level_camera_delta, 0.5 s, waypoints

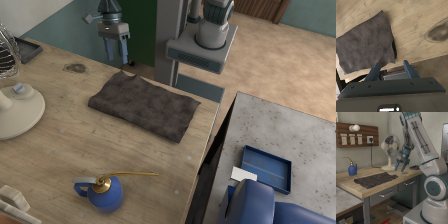R -143 519 629, 10 92 -37, -78 30 55, 65. Camera 590, 6 79 60, 100 -8 0

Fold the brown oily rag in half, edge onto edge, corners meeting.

R499501491512462522507
